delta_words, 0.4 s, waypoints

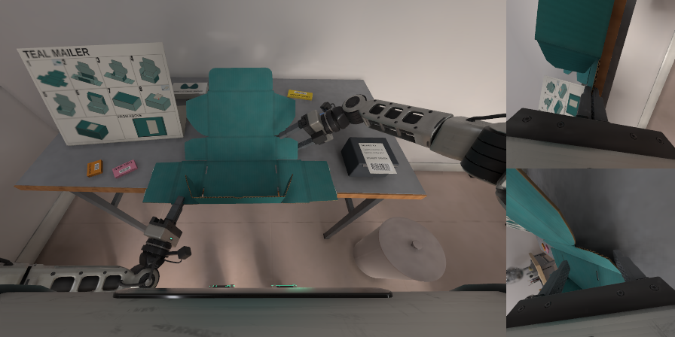R 125 466 424, -75 66 5, 67 74 7, 81. L -219 518 230, 23 0 97, 0 100 0, 2. Base. Head 0 56. Camera 520, 0 83 56, 100 0 0

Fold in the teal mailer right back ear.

R left 1 up 4 near 2 tipnear 1 tipright 2 close 1 L right 0 tipaway 0 close 2 B500500500
